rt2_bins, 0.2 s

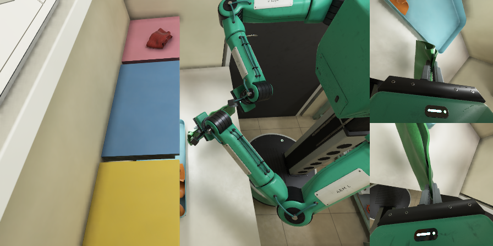R 458 -72 253, 34 -37 -87, 45 -74 49, 8. L 628 56 253, 35 -36 -86, 48 -72 50, 7. Base. Camera 631 468 1027, 6 -50 -86, -100 2 -8

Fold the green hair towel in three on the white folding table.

0 137 121 148 119 120 151 239 121 137 149 119 120 151 239 128 128 128
